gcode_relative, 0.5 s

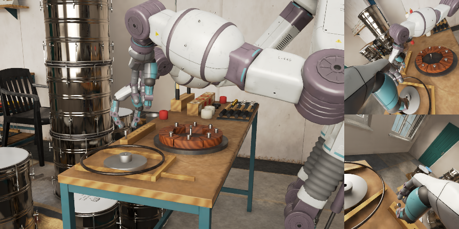R 674 223 89, -1 0 -100, 94 33 -1, 24, tips 21 36 153, 34 80 155, 9 80 155. L 520 401 215, 0 0 -100, -64 76 0, 50, tips 21 -23 153, 29 -93 154, 6 -93 154. Camera 103 1283 390, 34 -91 -22, -94 -35 1

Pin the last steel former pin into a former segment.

T1 G91 G1 X6.1 Y1.3 Z-24.0 A-0.2 B0.0 C0.5 S24.3
T2 G91 G1 X0.1 Y0.0 Z0.0 A0.0 B0.0 C0.0 S50.1
